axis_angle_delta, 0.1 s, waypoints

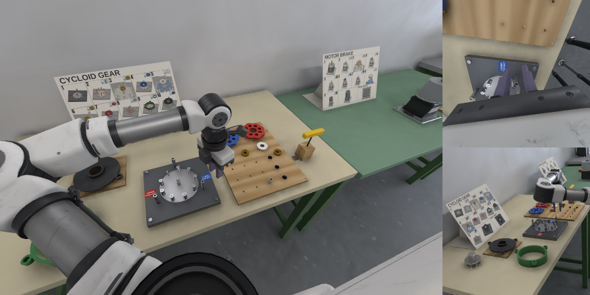R 574 -127 80, 0 0 -100, -94 -34 0, 24. Base. Camera 246 -27 536, 66 -24 -72, -34 -94 0

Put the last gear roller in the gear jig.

position: -3.4 -9.4 0.0; rotation: -0.53 0.78 -0.33 0.3; gripper: 2.8
base: 0.0 -0.1 0.0
